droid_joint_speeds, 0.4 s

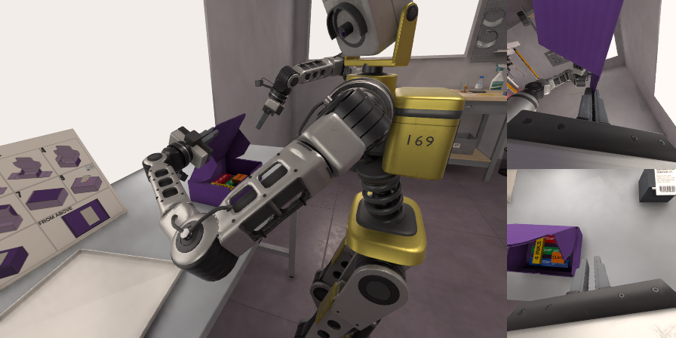R joints 129 67 -124 132 76 -62 50, 427 -230 203, 53 11 -84, 29 -95 6, 11. L joints 43 40 -46 92 153 -60 61, 446 50 244, -9 -98 18, 84 2 54, 2. Torso joints 444. Base. Camera 10 643 438, 42 -82 -40, -90 -44 -3

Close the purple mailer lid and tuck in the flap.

[-0.03, 0.04, 0.17, -0.26, 0.49, -0.18, -1.05, 0.92, -0.24, -0.17, 0.37, 0.04, -0.44, -0.23, -0.40, 1.00, -0.001, 0.000, 0.000, 0.000]
